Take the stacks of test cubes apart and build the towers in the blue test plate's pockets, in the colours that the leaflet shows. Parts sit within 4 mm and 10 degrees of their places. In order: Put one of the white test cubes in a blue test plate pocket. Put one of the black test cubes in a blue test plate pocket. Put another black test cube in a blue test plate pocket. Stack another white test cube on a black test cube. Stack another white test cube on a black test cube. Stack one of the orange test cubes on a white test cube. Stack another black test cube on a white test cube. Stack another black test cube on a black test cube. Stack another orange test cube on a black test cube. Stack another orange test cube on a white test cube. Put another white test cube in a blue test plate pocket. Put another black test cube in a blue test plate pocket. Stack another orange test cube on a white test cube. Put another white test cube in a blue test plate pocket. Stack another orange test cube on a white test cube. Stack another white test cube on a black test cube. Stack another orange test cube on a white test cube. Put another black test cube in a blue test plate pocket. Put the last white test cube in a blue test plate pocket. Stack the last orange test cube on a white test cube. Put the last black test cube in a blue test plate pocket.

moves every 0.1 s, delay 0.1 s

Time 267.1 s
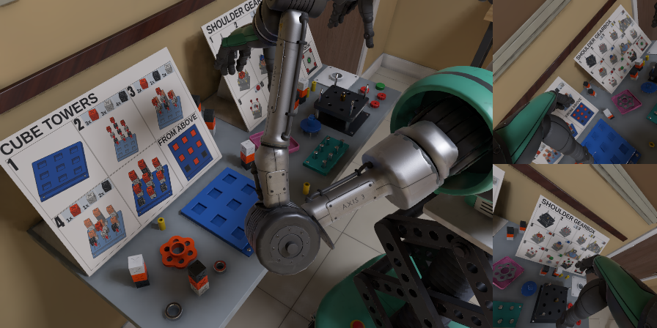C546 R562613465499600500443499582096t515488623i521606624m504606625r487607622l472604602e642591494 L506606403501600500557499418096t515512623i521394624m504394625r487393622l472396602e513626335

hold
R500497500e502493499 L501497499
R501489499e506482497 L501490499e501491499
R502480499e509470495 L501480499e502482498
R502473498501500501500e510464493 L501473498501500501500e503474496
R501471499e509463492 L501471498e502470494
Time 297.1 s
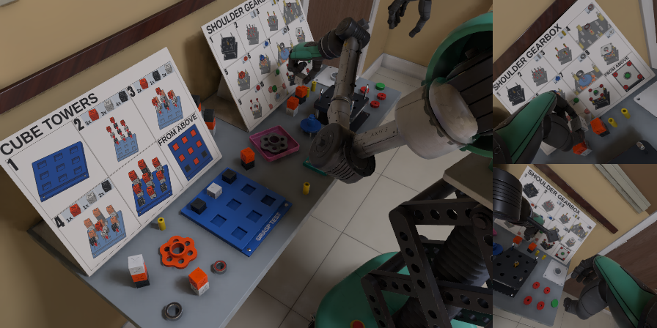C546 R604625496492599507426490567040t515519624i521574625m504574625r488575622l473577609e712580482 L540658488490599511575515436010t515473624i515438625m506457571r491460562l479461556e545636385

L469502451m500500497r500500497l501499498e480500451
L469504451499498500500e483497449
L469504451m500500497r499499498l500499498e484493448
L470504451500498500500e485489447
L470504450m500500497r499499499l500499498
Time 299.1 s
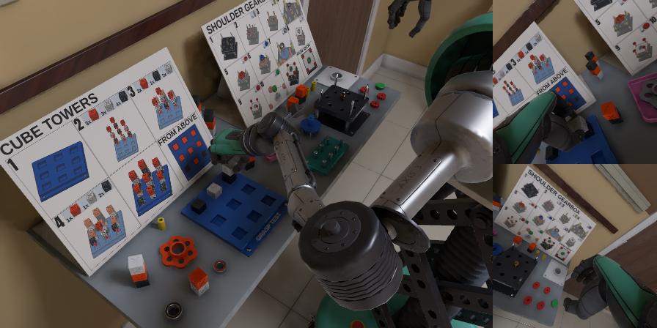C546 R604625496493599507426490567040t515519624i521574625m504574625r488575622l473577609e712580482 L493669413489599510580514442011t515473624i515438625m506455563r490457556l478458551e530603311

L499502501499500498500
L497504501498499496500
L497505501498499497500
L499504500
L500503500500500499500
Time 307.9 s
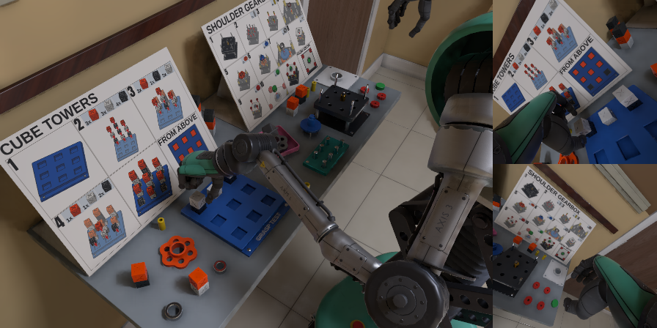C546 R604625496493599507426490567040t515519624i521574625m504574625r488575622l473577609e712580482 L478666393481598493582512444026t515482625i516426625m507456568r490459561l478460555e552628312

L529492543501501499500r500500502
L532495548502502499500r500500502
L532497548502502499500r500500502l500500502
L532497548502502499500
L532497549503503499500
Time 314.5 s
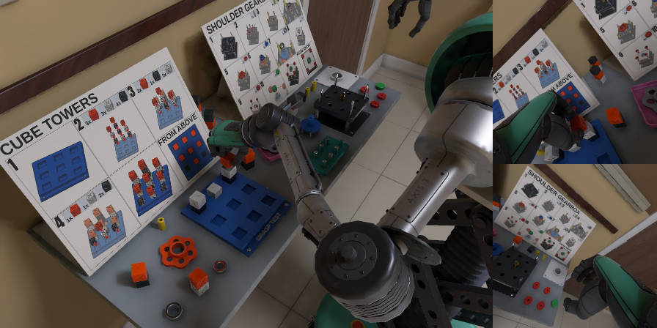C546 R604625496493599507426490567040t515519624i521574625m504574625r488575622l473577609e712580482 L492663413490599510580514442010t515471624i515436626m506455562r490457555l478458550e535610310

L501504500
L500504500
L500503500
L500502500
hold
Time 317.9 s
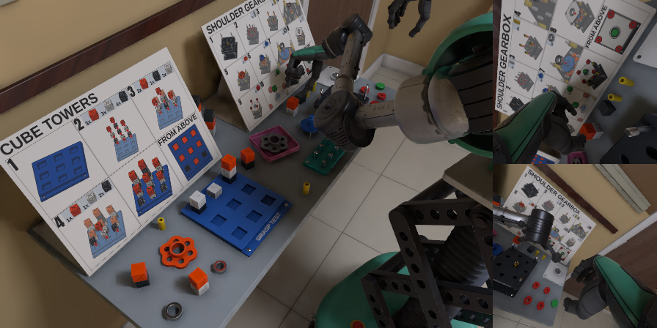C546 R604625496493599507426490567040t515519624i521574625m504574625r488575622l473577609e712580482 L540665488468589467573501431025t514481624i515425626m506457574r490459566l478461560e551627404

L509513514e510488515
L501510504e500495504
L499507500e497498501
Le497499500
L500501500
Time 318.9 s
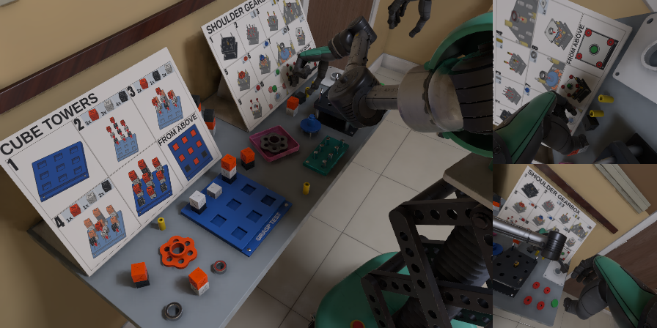C546 R604625496493599507426490567040t515519624i521574625m504574625r488575622l473577609e712579482 L545672496466588466572500430024t515480624i515426626m506457574r490459566l479461560e557621412

L499519500499502501500t500495500i500507500e499498502
L500514500t500496500i500507500e500499501
L500508500t500496500i500507500e500498501
L500504500t500496500i500507500e499497501
Lt500495500i501508500
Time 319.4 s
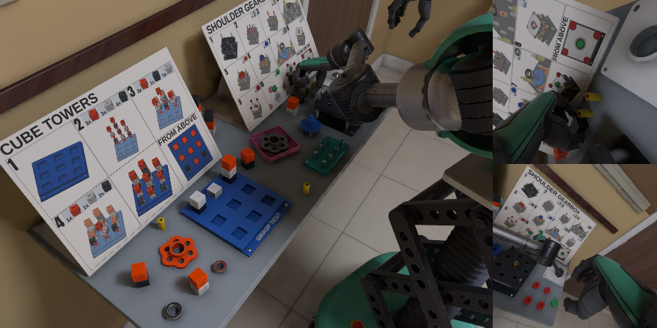C546 R604625496493599507426490567040t515519624i521574625m504574625r488575622l473577609e712580482 L545679496465587465571500429013t515474625i515436626m506456574r490459566l479461560e557620413

L500500500t500496499i501506498
L499494500t501491497i502511496m500500497r500500498l501499498e494496500
L496486500t502485496i503515494r500500497e488491500
L488473498t502484496i502514495m500500497l501500497e480489497
L480463493500499500500t502483496m500500497r500500497l501500497e474489492
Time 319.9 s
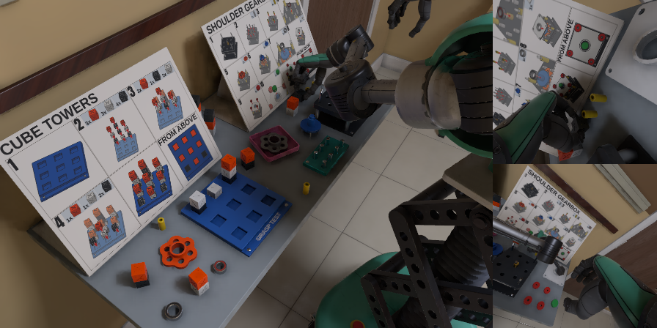C546 R604625496493599507426490567040t515519624i521574625m504574625r488575622l473577609e712580482 L543674495465587465570500429011t515474624i516439626m506456572r490459564l479461558e552617413

L473462482m500500497r500500497
L470468471500498499500t502484496m500500497l500500498
L468477461t502485496m500500497r500500497l500500498
L468485455500497500500
L469491451499497500500m500500497r500499497l500499498e466501457
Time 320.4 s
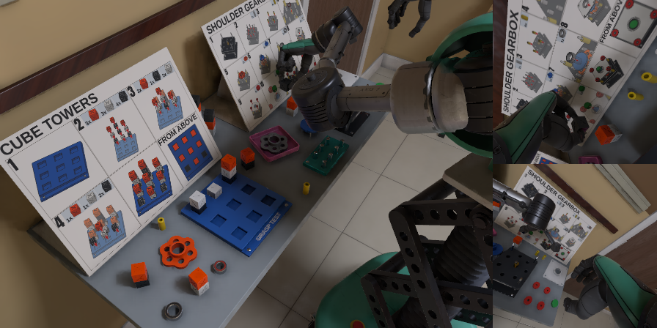C546 R604625496493599507426490567040t515519624i521574625m504574625r488575622l473577609e712580482 L529659483466588466572501430011t515474624i515439626m506456568r490460560l479461554e537616403

L470493450499497500500e469498456
L470494450499497500500m500500497r500499498l500499498e472497454
L470495450499497500500e476495453
L470495450499497500500m500499498r499499498l500499499
L470494450499497500500
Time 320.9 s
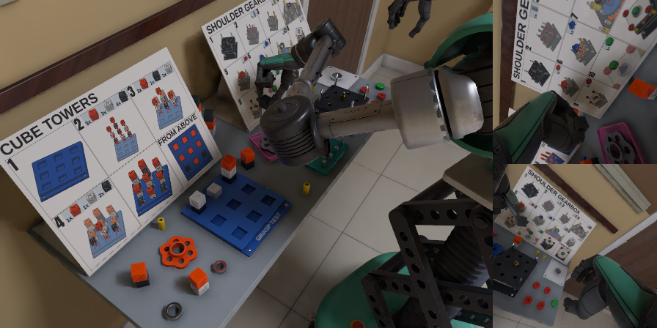C546 R604625496493599507426490567040t515519624i521574625m504574625r488575622l473577609e712580482 L514656457467587464575501434011t515474624i515439626m507456564r490459557l479459552e521615379

L470495449499497500500
L470494450499497500500
L470493451500497500500
L470493451
L471496450499498500500
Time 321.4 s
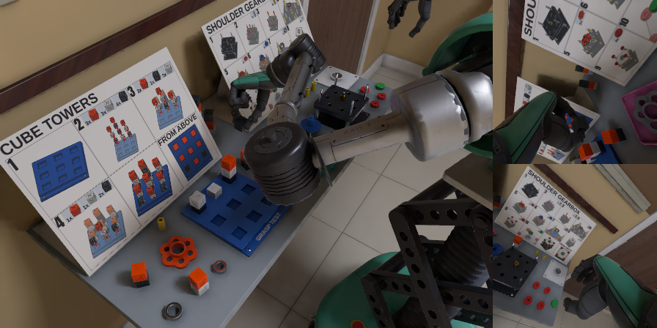C546 R604625496493599507426490567040t515519624i521574625m504574625r488575622l473577609e712580482 L497653429469587463578501437011t515474624i515439626m507455563r490458556l478459551e513605347

L472501450499498500500
L475511453500498500500
L480521457500498500500
L487530466
L493534476
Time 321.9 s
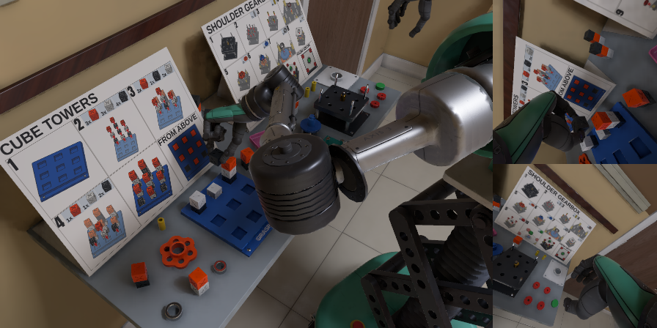C546 R604625496493599507426490567040t515519624i521574625m504574625r488575622l473577609e712580482 L486658407470587461580500440011t515474624i515439626m507455563r490458556l478459551e515593330

L498527486500499500500
L500516493
L501508498
L500504499
hold
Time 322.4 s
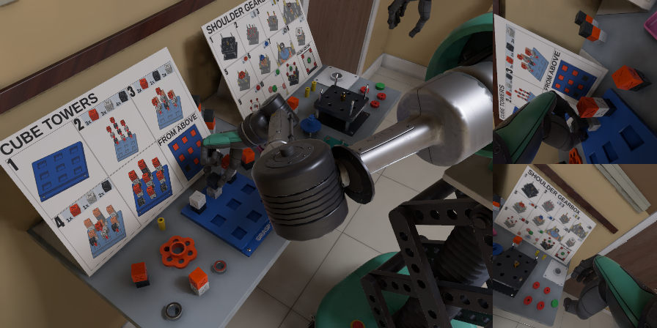C546 R604625496493599507426490567040t515519624i521574625m504574625r488575622l473577609e712580482 L485669402471587461581500441011t515474624i515439626m507455563r490458556l478459551e516592327

hold
hold
L500503501498500500500
L499506502496499500500
L499507502496499500500
L499506501
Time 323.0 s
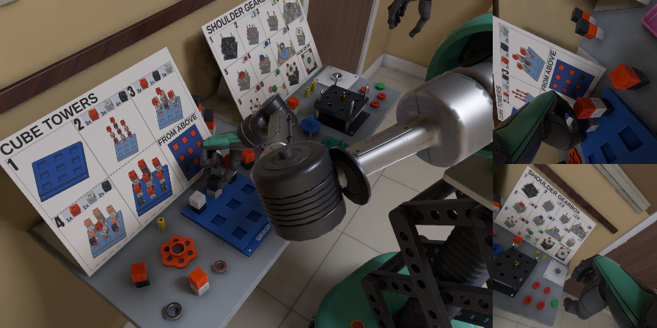C546 R604625496493599507426490567040t515519624i521574625m504574625r488575622l473577609e712580482 L484670402471586458581498441011t515474624i515439626m507455563r490458556l478459551e516594328

L500505500
hold
L501501500
hold
hold
Lt501488497i502511497r500499500
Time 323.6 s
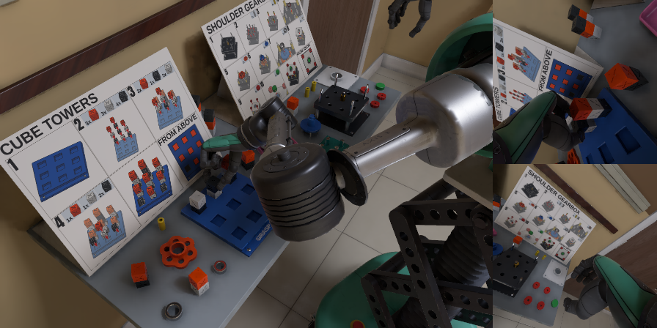C546 R604625496493599507426490567040t515519624i521574625m504574625r488575622l473577609e712580482 L484672403471585457581498442012t515473624i515439626m507455563r490458556l478459551e516596329

L500500500t500496499i500504499
L500500500499500500500t500501500i500499500r500501500
Lt500501500i500499500r500501500
L500499500500500500500t500502500i500498500
L500497499t501502500i500498500
L500492499t501505500i500493500m500500502r500500501l500501501
L500486501t500508500i499489500m500499504r500501502l500501504
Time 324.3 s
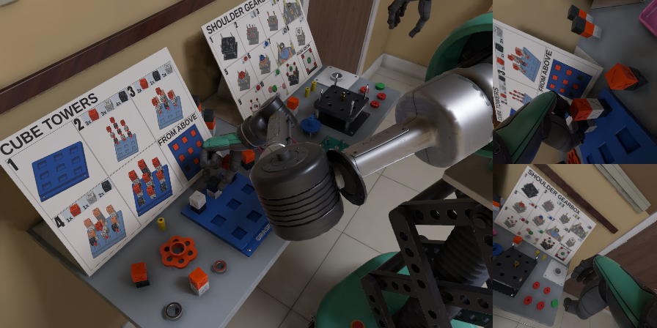C546 R604625496493599507426490567040t515519624i521574625m504574625r488575622l473577609e712580482 L484672403471585457581498442015t515476624i515436626m507455563r490458556l478459551e516596329

L501476505502498499500t500505500i500491500m500501506r500501506l500501503
L503470509503497499500t500502500m500500506r500501504l501502504
L508470519505495499500t500499500m500501505r500500503l501501504
L512475529506493499500m500501505r500500502l501501504
L516482539508491498500r500500502
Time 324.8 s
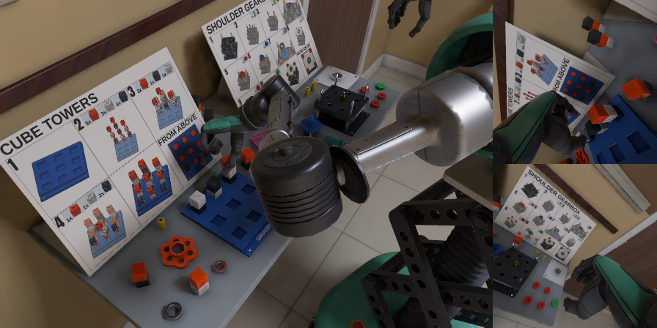C546 R604625496493599507426490567040t515519624i521574625m504574625r488575622l473577609e712580482 L487659408474588460584500446026t515482624i515426626m507456571r490460562l479461557e515596332

L518489546510490499500r500500502e496527539
L518495550511488499500r500500502l500500501
L515498551511488500500r500500502
L506501550511488500500r500500502
L495503549511489501500
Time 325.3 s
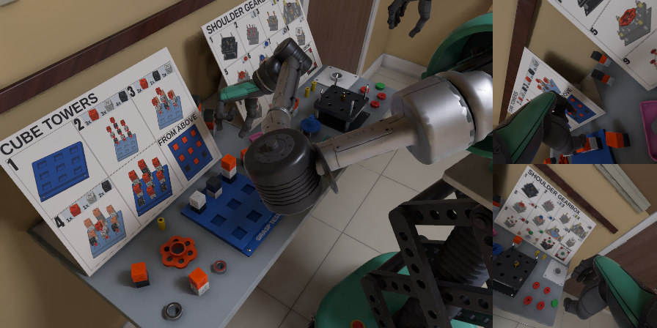C546 R604625496493599507426490567040t515519624i521574625m504574625r488575622l473577609e712580482 L495655433483595472593506464025t515481624i515426626m507457574r490460565l478461559e515610354

L481506546510490501500
L472507541509491502500
L468508533508492502500e505502529
L470507524506495502500e504498522
L477504515504497501500
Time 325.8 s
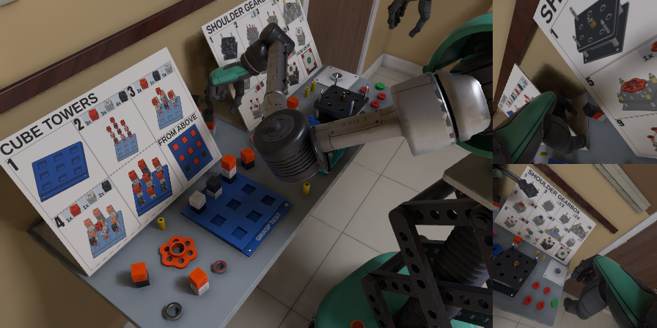C546 R604625496493599507426490567040t515519624i521574625m504574625r488575622l473577609e712580482 L484658455486598484598511482025t515481624i515426626m507457574r490460566l478461559e519614373

L487502508
L494502503
hold
L498500500
hold
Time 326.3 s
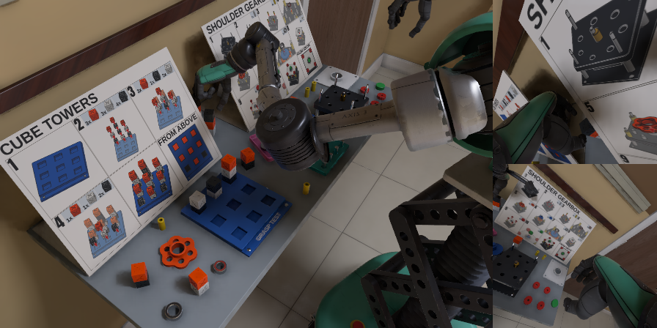C546 R604625496493599507426490567040t515519624i521574625m504574625r488575622l473577609e712579482 L479659458486598486598512484025t515481624i515426626m507457574r490460566l478461559e519613375

hold
hold
hold
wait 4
L500508499500499501500t500495500i500507500
L500517499500497501500
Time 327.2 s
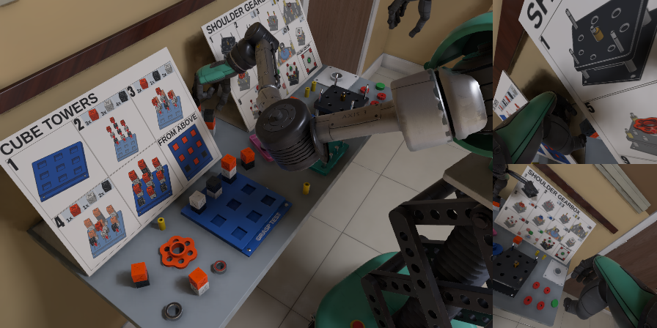C546 R604625496493599507426490567040t515519624i521574625m504574625r488575622l473577609e712579482 L479659458485598486598513484025t515481624i515426626m507457574r490460566l478461559e519613375

L500519500t500495500i500507499
L500514500t500496500i500507499
L500508500t500496500i500506500
L500504500t500496500i500504500
Lt500498500
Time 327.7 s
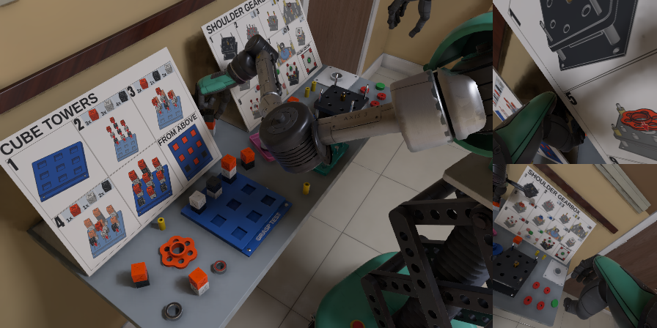C546 R604625496493599507426490567040t515519624i521574625m504574625r488575622l473577609e712579482 L479667458485598486598513486013t515474625i515436626m507457574r490460566l478461559e521616376

Lt500495499i500505498r500500499
L501494499500499500500t501490498i502510497m500500497r500500497l501499498
L503486497500500500500t501486496i502514495
L507472491500503501500i502513496m500500497r500500497l501499497
L511464482500506500500t501485496i502514496m500500497r500500497
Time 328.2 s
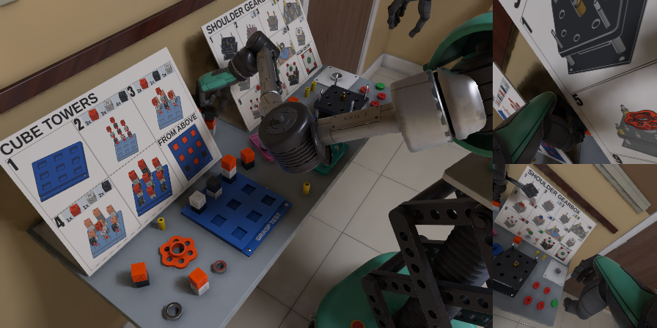C546 R604625496493599507426490567040t515519624i521574625m504574625r488575622l473577609e712579482 L480663458485598486598513486010t515473624i516438625m507456571r490460563l479460558e521616376

L512465471500508500500m500500497l500500498e485485461
L510472461500510500500m500500497r500500497l500500498
L507486451500513500500m500500497l500500498
L504497446499515499500
L502506443499516499500m500500497r500499497l500499498
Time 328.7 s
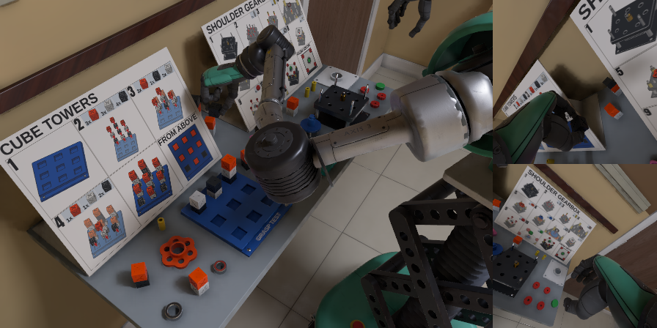C546 R604625496493599507426490567040t515519624i521574625m504574625r488575622l473577609e712579482 L484650439481598490594515469010t515473624i516438625m507456567r490460560l479460554e514608354

L501509443500515500500
L501512443500515500500t502485496m500500497l500499498
L501514445499514500500
L501517451499511499500m500499498r500499499l500499498
L500518460500508499500
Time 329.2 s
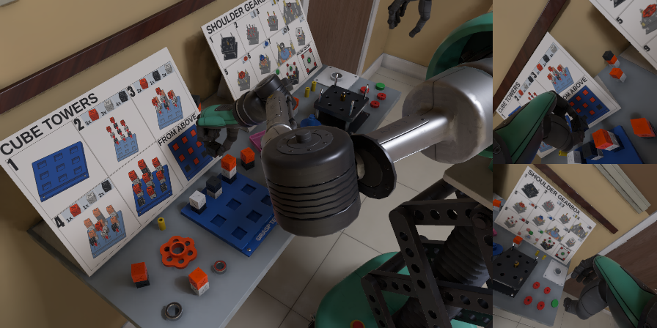C546 R604625496493599507426490567040t515519624i521574625m504574625r488575622l473577609e712579482 L484656410478597494583515446010t515473624i516438625m507456564r490459557l478459552e517582322

L500516475500504499500
L500512489500502499500r499499499
L500508497
hold
L500501500
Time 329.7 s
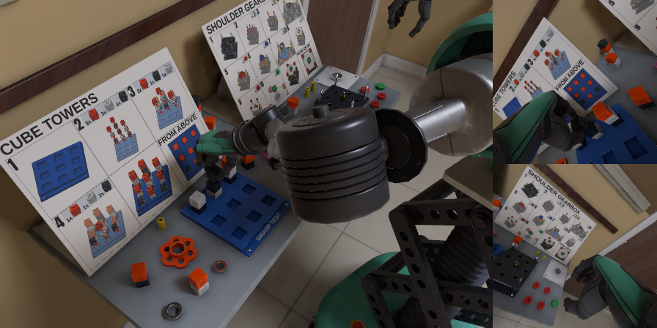C546 R604625496493599507426490567040t515519624i521574625m504574625r488575622l473577609e712579482 L484663402479598496580514441011t515473624i516438625m507455563r490457556l478458551e520572317

hold
hold
L499503500498500499500
L498505500497500497500
L498507500
L499506500
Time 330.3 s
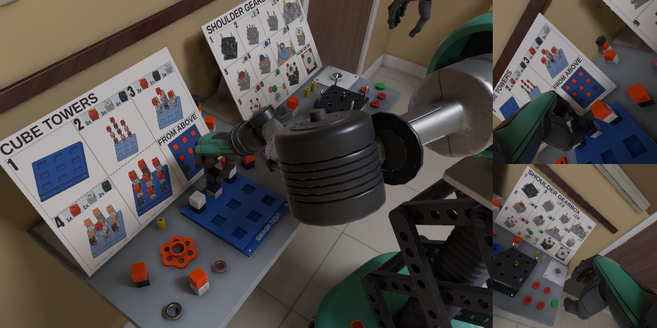C546 R604625496493599507426490567040t515519624i521574625m504574625r488575622l473577609e712579482 L484665402482598493580511441011t515473624i516438625m507455563r490457556l478458551e520574318

L500505500
L500503500
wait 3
Lt501493498i501507498
L500500500t501500500i500501500
L500500500499500500500t500501500i500499500
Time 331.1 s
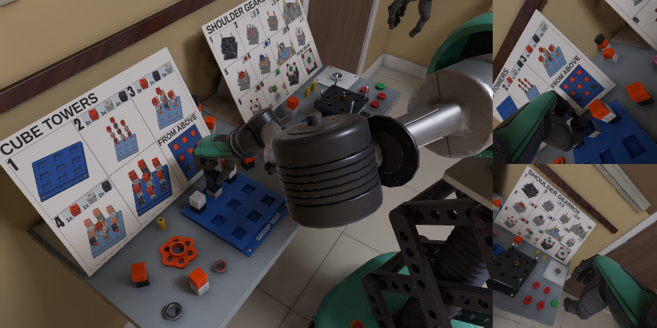C546 R604625496493599507426490567040t515519624i521574625m504574625r488575622l473577609e712579482 L484666402482598493580511441012t515473624i516437625m507455563r490457556l478458551e520575318

Lt500501500i500498500
L500499499t500502500i500498500
L500497499501500500500t500503500i500497500
L500491500t500508500i500491500m500501504r500500503l500501503
L501486502500500500500t500506500i500491500m500501506r500501504
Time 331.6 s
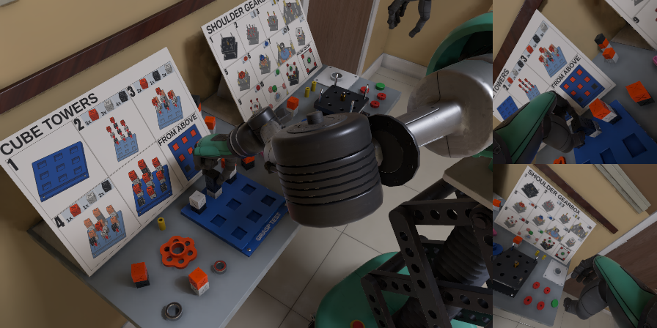C546 R604625496493599507426490567040t515519624i521574625m504574625r488575622l473577609e712579482 L484665401482598493580511441016t515476624i516434626m507455563r490457556l478458551e520574318

L508484510497502502500t500504500m499500507r500502507l501502506
L516485520494504505500m499500506l501501503
L521489527490506509500i499499500m500500505r500500504
L524493530488507512500m500501504r500500502l500500502
L524497529488508513500r500500502
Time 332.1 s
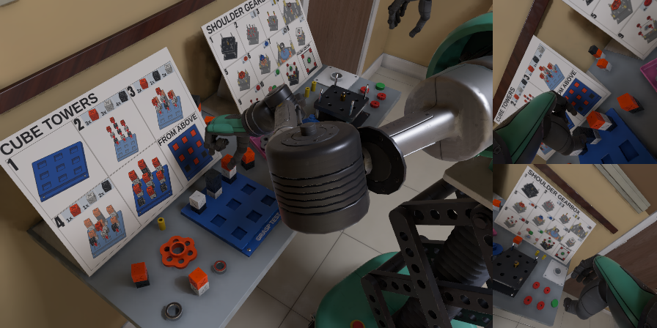C546 R604625496493599507426490567040t515519624i521574625m504574625r488575622l473577609e712579482 L491658411470594483574512433025t515482624i515425626m506456573r490459564l478460556e517584322

L523499528488508513500r500500502e494547528
L524502527488508514500r500500502l500500502
L524505528489508514500
L521513523491508513500r500501501l501500501
L516519518493506511500l501501501
